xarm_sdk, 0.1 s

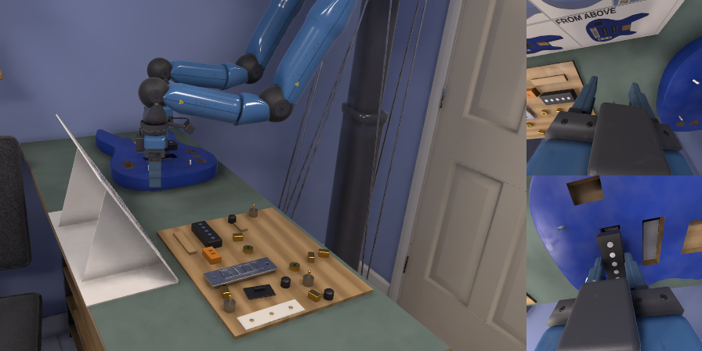R 539 -7 100, 0 0 -100, 33 -94 0, 37. L 556 281 109, 0 -1 -100, -1 -100 1, 59. Base. Camera 556 1507 652, -21 -89 -40, -98 20 7
right.set_servo_cartesian([539.2, -7.4, 100.3, -180.0, -0.3, 19.5])
right.set_gripper_position(337)
left.set_servo_cartesian([555.5, 281.3, 108.5, 179.7, 0.0, -0.4])
left.set_gripper_position(532)
base.move(0.0, 0.0, 0.0)

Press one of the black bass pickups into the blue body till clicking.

right.set_servo_cartesian([539.4, -7.4, 94.9, -180.0, -0.3, 19.0])
right.set_gripper_position(215)
left.set_servo_cartesian([555.5, 281.3, 108.6, 179.7, 0.0, -0.4])
base.move(0.0, 0.1, 0.0)
